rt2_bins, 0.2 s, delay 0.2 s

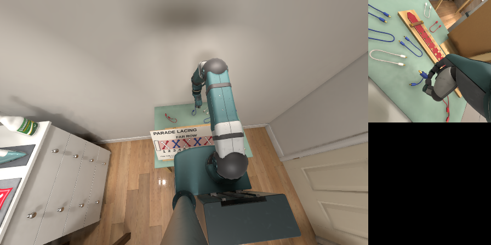R 584 9 129, 31 11 -94, -93 -17 -33, 0, tips 18 37 107, 20 52 108, 7 45 65. Base. Head -6 63. Camera 3 167 965, 45 -4 -89, -10 -100 0

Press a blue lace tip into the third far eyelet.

0 125 125 159 131 129 140 255 128 128 128 128 128 128 128 128 128 128 128 128 128 128
